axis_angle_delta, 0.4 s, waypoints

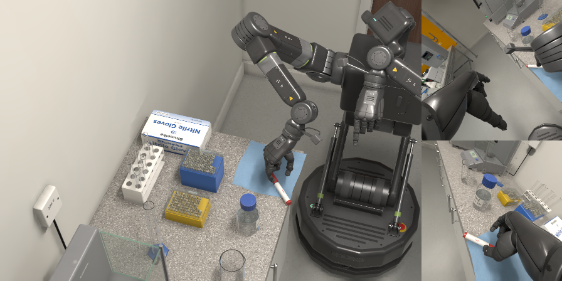R 478 -260 75, 15 14 -98, 68 -73 0, 23, tips 15 21 124, 16 74 125, 6 43 74, -10 40 66, -21 39 60. L 365 -55 241, 0 0 -100, -100 0 0, 72, tips 15 12 123, 15 -106 124, 6 -44 74, -10 -40 66, -21 -39 60. Camera 1657 -26 1650, -61 -24 -76, -32 95 -4

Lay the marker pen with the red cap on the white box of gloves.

right position: 0.6 -0.2 -5.9; rotation: -0.06 0.06 1.00 0.7; gripper: 2.3; thumb: 0.0 0.0 0.0; index: 0.0 0.0 0.0; middle: 0.0 0.0 0.0; ring: 0.0 0.0 0.0; little: 0.0 0.0 0.0
left position: 0.0 0.1 0.0; rotation: -0.88 -0.19 0.44 0.1; gripper: 7.1; thumb: 0.0 0.0 0.0; index: 0.0 0.0 0.0; middle: 0.0 0.0 0.0; ring: 0.0 0.0 0.0; little: 0.0 0.0 0.0
